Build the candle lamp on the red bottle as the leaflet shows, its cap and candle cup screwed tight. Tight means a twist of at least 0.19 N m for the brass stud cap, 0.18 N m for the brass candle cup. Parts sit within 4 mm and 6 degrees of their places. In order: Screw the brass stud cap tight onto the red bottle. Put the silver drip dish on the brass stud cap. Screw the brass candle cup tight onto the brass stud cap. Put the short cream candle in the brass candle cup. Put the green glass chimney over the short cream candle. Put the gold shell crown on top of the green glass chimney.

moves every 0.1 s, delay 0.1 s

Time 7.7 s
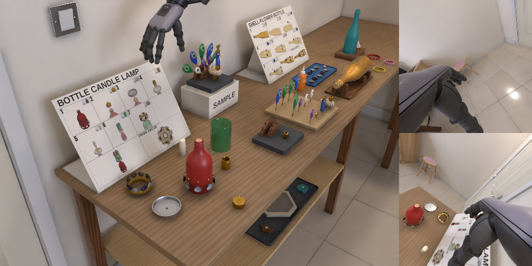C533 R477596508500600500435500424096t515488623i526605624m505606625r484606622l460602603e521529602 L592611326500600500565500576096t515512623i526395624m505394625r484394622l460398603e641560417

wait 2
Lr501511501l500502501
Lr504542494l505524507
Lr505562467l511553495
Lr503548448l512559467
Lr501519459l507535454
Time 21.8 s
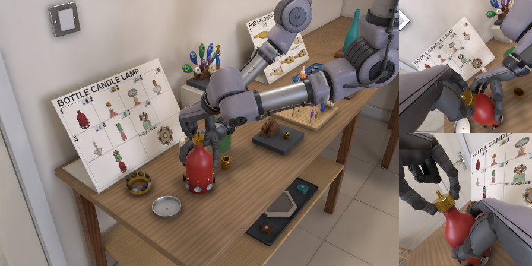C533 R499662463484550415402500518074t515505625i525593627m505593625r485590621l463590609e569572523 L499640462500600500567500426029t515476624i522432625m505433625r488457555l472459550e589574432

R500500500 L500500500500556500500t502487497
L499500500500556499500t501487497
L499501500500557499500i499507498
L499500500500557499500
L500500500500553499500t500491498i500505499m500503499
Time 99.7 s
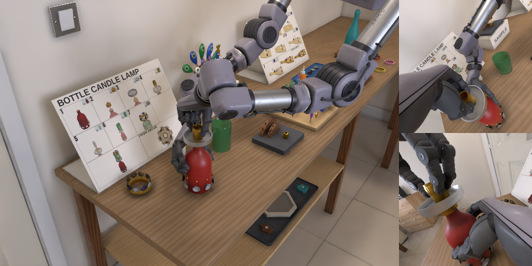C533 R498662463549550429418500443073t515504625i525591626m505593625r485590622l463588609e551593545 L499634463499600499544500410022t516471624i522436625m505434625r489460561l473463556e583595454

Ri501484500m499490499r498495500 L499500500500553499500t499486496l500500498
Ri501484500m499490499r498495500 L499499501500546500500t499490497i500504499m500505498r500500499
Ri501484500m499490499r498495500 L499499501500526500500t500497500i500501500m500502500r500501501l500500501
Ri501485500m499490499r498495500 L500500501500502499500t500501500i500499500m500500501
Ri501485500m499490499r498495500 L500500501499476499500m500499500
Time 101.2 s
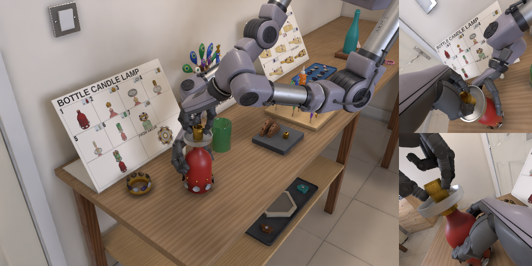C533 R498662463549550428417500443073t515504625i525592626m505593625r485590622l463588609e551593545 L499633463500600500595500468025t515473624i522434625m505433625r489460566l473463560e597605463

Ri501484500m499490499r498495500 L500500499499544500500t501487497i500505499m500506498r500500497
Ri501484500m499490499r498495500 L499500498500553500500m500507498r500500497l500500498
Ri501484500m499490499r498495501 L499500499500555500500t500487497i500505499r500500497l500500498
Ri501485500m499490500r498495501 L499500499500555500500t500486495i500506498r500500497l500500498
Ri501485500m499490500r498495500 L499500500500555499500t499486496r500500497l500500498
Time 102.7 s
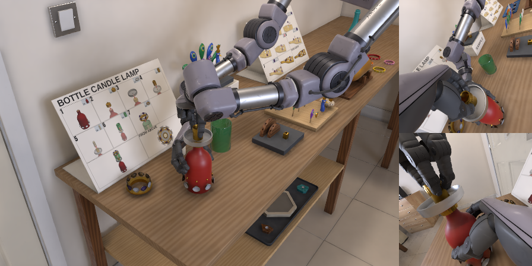C533 R498662463549550428418500443073t515504625i525591626m505592626r485590622l463588609e551593545 L498633462500600499531499405027t516474624i522433625m505432625r489460560l473463554e579592453

Ri501484500m499490499r498495501 L501501501500445501500t499502501i500503501m500504501r500500507l500500505
Ri501485500m499490499r498495501 L500500501500446500500r500500505
Ri501485500m499490499r498495500 L499499500500461501500t500497500i500501500m500501500
Ri501485500m499490499r498496500 L500500500500486501500t500490498i500502499m500504498r500500499l500500499
Ri501484500m499490499r498496500 L500500499500515500500t501483496i500506498m500507497r500500497l500500498
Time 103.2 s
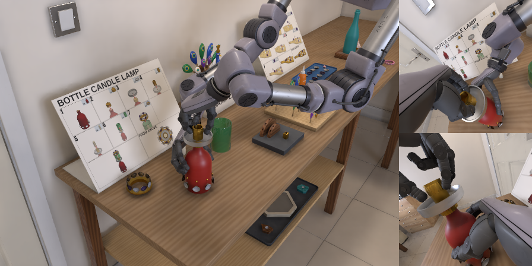C533 R498662463549550429418500443073t515504625i525592626m505593625r485590622l463588609e551593545 L498633463500600500594500467028t515476625i522434626m505433626r489460566l473463559e597605463

Ri501484500m499490499r498495500 L500501499500539500500t501481495i499509498m500509497l500500497
Ri501484500m499490499r498495500 L500500499500552500500t501484495m500509497r500500497
Ri501485500m499490500r498495500 L500500500500554500500r500500497l500500498
Ri501485500m499490500r498495500 L499500499500556500500t501486496i500506498m500508497l500500498
Ri501485500m499490500r498495500 L499500500500555500500t500487497m500507498r500500497l500500498
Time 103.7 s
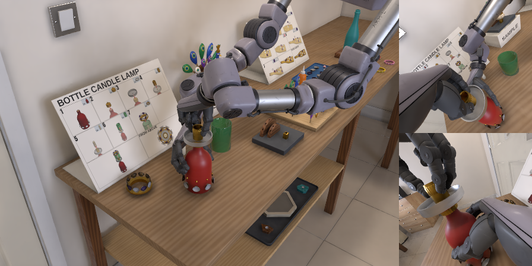C533 R498662463549550429418500443073t515504625i525591626m505592625r485590622l463588609e551593545 L499634463500600499554500416021t516471624i522436625m505435625r489460562l473463556e585597455

Ri501485500m499490499r498495500 L499500500500553499500t500488497i500505499m500506498l500499498
Ri501485500m499490499r498495501 L499500500500551499500t499488497r500499497l500499498
Ri501485500m499490499r498495501 L499500501500538500500t500494498i500502499m500503499r500500499l500500499
Ri501485501m499490500r498495500 L500500501t500501500i500500499m500501500r500500502l500501501
Ri501485501m499490500r498496500 L501500501499491499500m500499500
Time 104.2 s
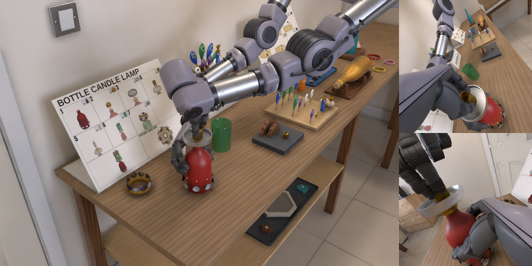C533 R497662463549550429418500443073t515504625i525591626m505592625r485590622l463588609e551593545 L498633462499600500467500406022t516472624i522435625m505435625r488460558l473462553e563574452

Ri501485500m499490499r498496500 L501500501499467499500i500499500
Ri501484500m499490500r498495500 L501501501500452500500t499500500m500499500
Ri502485500m499490500r498495500 L501501501501447501500i500499500m500498500
Ri502485500m499490500r498495500 L501500501501446501500t500504500i500496501m500496500
Ri502485500m499490499r498495500 L501500501500445500500
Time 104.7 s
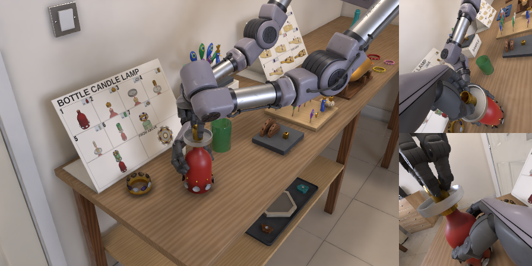C533 R498662463549550428418500443073t515504625i525591626m505592626r485590622l463588609e551593545 L498633462500600499524499403026t516474624i522433625m505433625r489460560l473463554e577591453

Ri502485500m499490499r498495500 L500501501500444500500t499500500i500502500m500504500r500500506l500500505
Ri502485500m499490499r498495500 L500501501500444501500t499495499i500503499m500502499
Ri502485500m499490499r498495500 L500500501500455501500t501484496i499507498m500506497r500500502l500499502
Ri502485500m499490499r498495500 L500499500500477501500t500498500i500502500m500501500r500500501l500500501
Ri502484500m499490499r498495501 Li500499500m500501500l500500501
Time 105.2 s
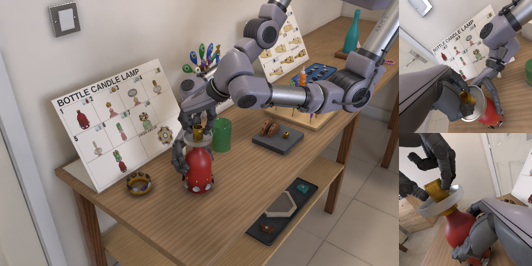C533 R498662463549550428418500443073t515504625i525592626m505593625r485590622l463588609e551593545 L499634463500600500594500465024t515472623i522434624m505432624r489460565l473463558e597605462

Ri502484500m499490499r498495501 Lt501489497i500504499m500506498r500500499l500500499
Ri502485501m499490500r498495500 Lt502478493i499510497m500511496r500500497l500500497
Ri502485501m499490500r498496500 L500501500500509500500t501484495i499508498m500507497
Ri502484500m499490499r498496500 L499500500500526500500m500508498r500500497l500500498
Ri502484500m499490500r498495500 L500500499500539500500t502486496m500507498r500500497l500500498
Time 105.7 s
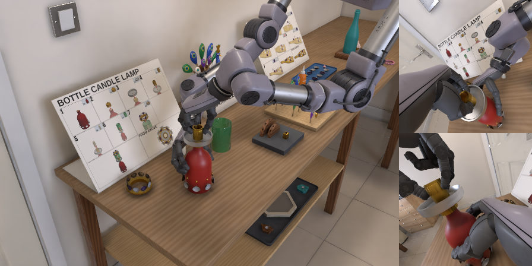C533 R498662463549550429418500443073t515504625i525592626m505593625r485590622l463588609e551593545 L499633463500600500594500466021t515470623i522435624m505434624r489460563l473463556e597605463

Ri502484500m499490500r498495500 L499500499500544500500t502484495i499508498m500508497l500500498
Ri502485500m499490500r498495500 L499500499500545500500t501482495m500508497r500499497l500499498
Ri502485500m499490499r498495500 L499500499500545500500t501481494i499509498m500508497l500499498
Ri502485500m499490499r498495500 L499500500500545499500r500499497l500499498
Ri502484500m499490499r498495500 L499500500500544499500t500483495i499508498m500507498r500499498l500499498
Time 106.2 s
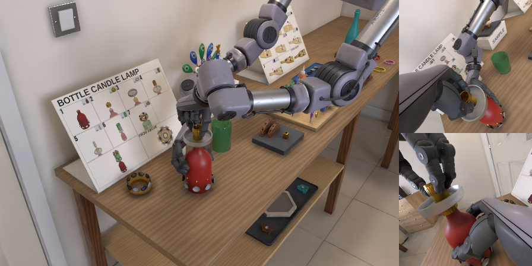C533 R498662463549550428417500443073t515504625i525591626m505593625r485590622l463588609e551593545 L498633462499600499542500409021t516471624i522435625m505435624r488459558l473462553e582595454

Ri502485500m499490499r498495500 L499500500500545500500t500484495
Ri502485500m499490499r498495500 L498501500500544500500t500485496i499507498m500506498r500499499l500499499
Ri502485500m499490499r498495500 L499501500499536499500t500492498i500504499m500504499
Ri502484501m499490500r498495501 L500500501499518499500t500499500i500501500m500501500r500501500l500500501
Ri502485501m499490500r498495501 L501501501500494500500t499501500i500501500m500499500r500501501l500501501
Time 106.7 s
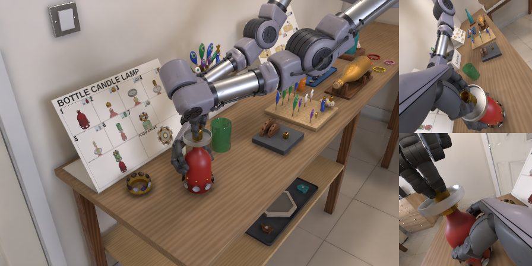C533 R497662463549550429418500443073t516504625i525591626m505592625r485590622l463588609e551593545 L498633462499600500467500406021t517471624i522434625m505434625r488458556l472460551e562573452

Rt501529498i502485501m499490500r498495500 L501501501500470500500i500499500
Ri502484500m499490500r498496500 L501501501500455500500t499500500m500499500
Ri502484500m499490500r498496500 L501501501500447500500t500501500i500499500m500498500
Ri502485500m499490500r498495500 L501501501500446500500t501503500i500497500m500496500
Ri502485500m499490499r498495500 L501501502500445500500i500497500
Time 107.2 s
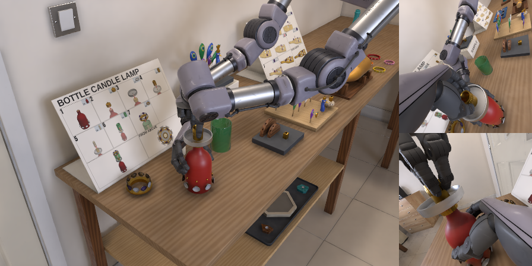C533 R498662463549550428418500443073t515504625i525591626m505592626r485590622l463588609e551593545 L498633462500600499521499402026t515474624i522433625m505433625r488459557l473461552e576589453

Ri502485500m499490499r498495500 L501501502501444500500t499498500i500503500m500502500r500501509l500501508
Ri502485500m499490499r498495500 L500500501501445501500t499495500
Ri502485500m499490499r498495500 L500500501500452501500i500505500m500504500
Ri502485500m499490499r498495500 L500499501500473501500t500498500i500501500m500499500r500500502l500500501
Ri502485500m499490499r498495500 L499499500500499501500t501490498i500504499m500504499r500500499l500500498
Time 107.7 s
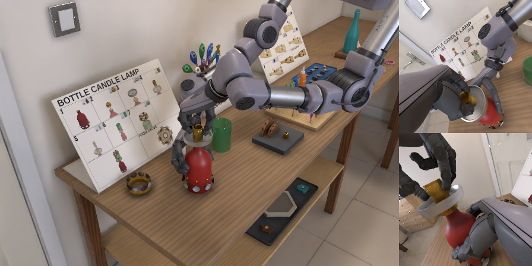C533 R498662463549550429418500443073t515504625i525591626m505592625r485590622l463588609e551593545 L498634463500600500593500462025t515473624i522434625m505433625r489460565l473462560e596605462

Ri502484500m499490499r498495500 L500500499499526500500t502482494i499508497m500508497r500500497
Ri502485500m499490499r498495501 L500500499499544500500t502482494l500500497
Ri502484500m499490499r498495501 L499500499500551500500i499509498m500507498r500500497
Rt502528498i502484501m499490500r498495500 L499500499500551500500t498485496r500500497l500500498
Ri502485501m499490500r498496500 L499500499500552500500i499508498l500500498
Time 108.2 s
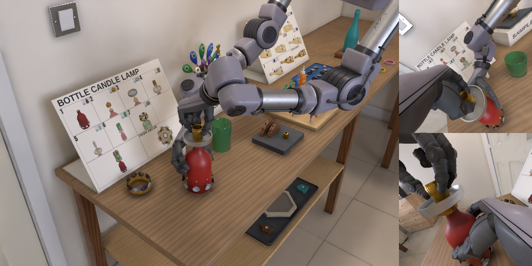C533 R498662463549550429418500443073t515504625i525591626m505593625r485590622l463588609e551593545 L498634463500600499565499424020t518470624i522436625m505435624r489460563l473462556e588599456

Ri502484500m499490500r498496500 L499499500500545500500t497491498i500505499m500504499
Ri502484500m499489500r498495500 L499499500501525500500t499498499i500501499m500501499r500500501l500500501
Ri502483500m499489500r498495500 L499500500500505500500t500501500i500498500m500500499r500500502
Ri502483500m499489499r498495500 L500500500500491499500t499502500m500500499
Ri502484500m499489499r498495500 L500500501500485500500i500498500m500499500
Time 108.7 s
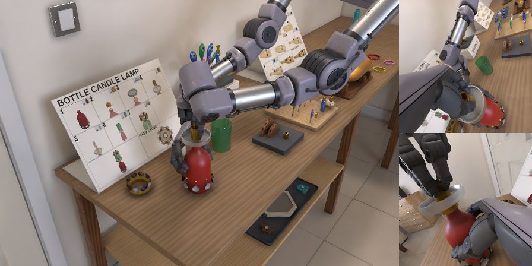C533 R497662463549550428417500444073t516504625i525592626m505593626r485590622l463588609e551593545 L498634463499600500513500401020t520470624i522437625m505433625r489460562l473462556e575588452

Ri502484500m499489499r498495500 L499500501500484500500t498501500i500498500m500499500
Ri502484500m499490499r498495500 L500500500500483500500t499503500i500496500m500496500
Ri502484500m499490499r498495500 L500500500500483500500t499503499m500497500
Ri502485500m499490499r498495501 L500501501500478500500
Ri502485500m499490499r498495501 L500501501500466500500t499501500i500498500
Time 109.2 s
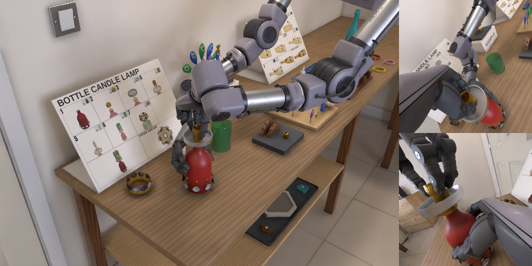C533 R498662463549550428418500443073t515504625i525591626m505593625r485590622l463588609e551593545 L498633463500600500541500409030t519475624i522432625m505430624r489460562l473462556e582594454

Ri502485501m499490500r498495500 L501501500500454500500t498501501i500498501m500499501r500500502l500500502
Ri502485501m499490500r498496500 L501501501500449501500t498501501i500498501r500500503
Ri502484500m499490499r498496500 L500500501500454501500t498501500i500498500l500500502
Ri502484500m499490500r498495500 L500499501500474501500t498501500m500499500
Ri502484500m499489500r498495500 Lr500500501l500500501
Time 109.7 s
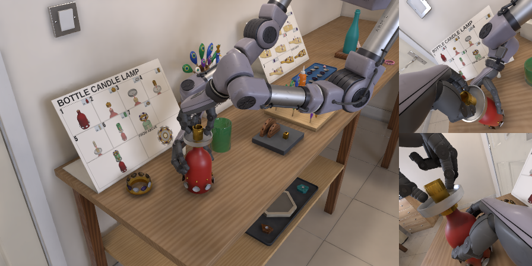C533 R498662463549550428417500444073t515504625i525592626m505593625r485590622l463588609e551593545 L498634463500600500593500464034t516477624i523429626m505429625r489460565l473462558e596605462

Ri502484500m499490499r498495500 L500500500500499500500
Ri502485500m499490499r498495500
Ri502485500m499490499r498495500
Ri502485500m499490499r498495500 Lt500498500i500502500m500502500
Ri502485500m499490499r498495501 L500499501t500495500i499506500m500506500
Ri502484500m499490499r498495501 L500499501500501500500t500491500i499509500m500509500
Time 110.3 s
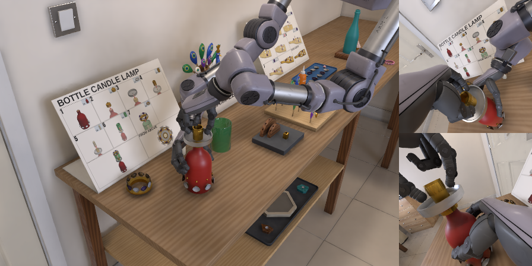C533 R498662463549550428418500443073t515504625i525591626m505593625r485590622l463588609e551593545 L498633463499600500596500471035t515478624i523428625m505428625r489460566l473462559e597606463

Rt501528498i502485501m499490500r498495500 L500499501500504500500t500490500i499510500m500510500
Ri502484501m499490500r498496500 L500500500500508500500t500497499i500501499m500501499
Ri502484500m499490500r498496500 L500501500500514500500t501486495i500504497m500506496r500500498l500500498
Ri502484500m499490500r498495500 L501501500500519500500t502474490i499509496m500511494r500500497
Ri502484500m499490500r498495500 L500499499500521500500t503472489i499512496m500513494r500500497l500500497
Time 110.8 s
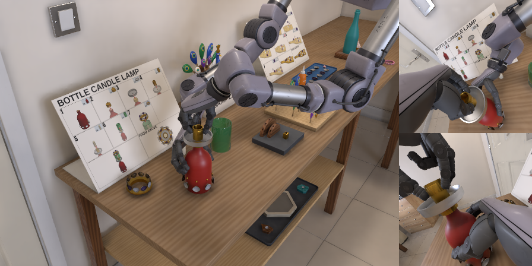C533 R498662463549550428417500444073t515504625i525592626m505593625r485590622l463588609e551593545 L498633463500600500591500460022t515472624i522436624m505435625r489460565l473462559e596605462

Ri502484500m499490499r498495500 L499499499500522500500t502473489i499512496m500514494r500500497
Ri502485500m499490499r498495500 L499499500500522500500t500474490m500515494r500500497l500500498
Ri502485500m499490499r498495500 L499499500500520500500t498474490r500500497l500500498
Ri502485500m499490499r498495500 L500499500500515500500t496474490m500513495r500499497l500500498
R500500500500500500500i502484500m499490499r498495501 L500500501500496500500
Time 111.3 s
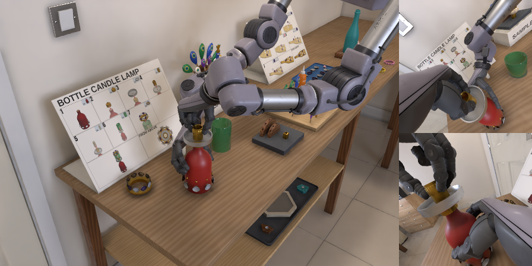C533 R498662463549550428417500444073t515504625i525592626m505593625r485590622l463588609e551593545 L498633463499600500569500428018t520470623i522437624m505436624r489460560l473462555e589600457

Ri502485501m499490500r498495501 Lt495474490i499512497r500499497l500499498
Ri502485500m499490500r498495500
Ri502484500m499490500r498496500 L499500499500500500500
Ri502484500m499490500r498496500 Lt496473489i499511496m500514494r500499499l500499499
Ri502485500m499490499r498495500 L500500500500501500500
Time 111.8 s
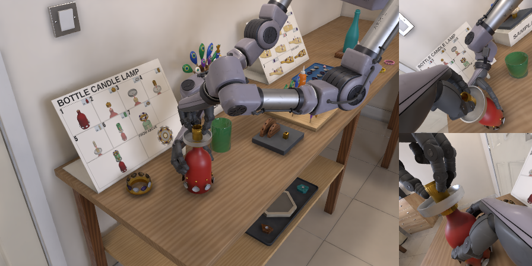C533 R497662463548550428417500444073t515504625i525591626m505592625r485590622l463588609e551594545 L498633463499600500573500431018t518470624i522438625m505435625r488458556l473461552e590601457

Ri502485500m499490499r498495500 L500500500500505500500
Ri502485500m499490499r498495500 L500500500500508500500
Ri502485501m499490500r498495500 L500500500500510500500t495473490l500499499
Ri502485501m499490500r498495500 L500500500500509500500
Ri502485501m499490500r498495501 L499500500500507500500
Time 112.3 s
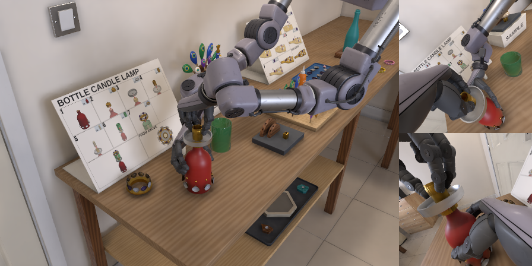C533 R497662463548550428417499444073t516504625i525592626m505592625r485590622l463588609e552594545 L499633463499600500565501424019t518470624i522438624m505435625r488457556l472460551e589600456

Ri502484500m499490500r498495501 L500500500500505500500
Ri502484500m499490500r498495500 L500500500500504500500t494473489i500510497
Rt499527497i502483500m499489499r498496500 L499500499500503500500t497475489i500505498m500517492
Ri502483500m499489499r498496500 L499500499500503500500
Ri502483500m499489499r498495500 L499500499500504500500
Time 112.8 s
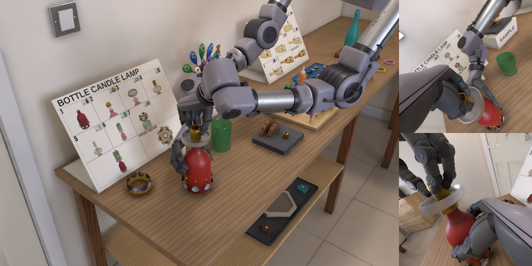C533 R497662463548550428417500444073t516505625i525593626m505593625r485591622l463588609e551593545 L499633463499600500559501419015t514468623i521442623m505433625r488457556l472460551e587598455

Ri502483500m499489499r498495500 L499500499499506500500t499477491i500504499m500519492
Ri502482500m499488499r498495500 L499500499499507500500
Ri502482501m499488500r498495500 L499500500500505500500
Rt498527498i502483501m499488500r498495500
Ri502483501m499489500r498495500
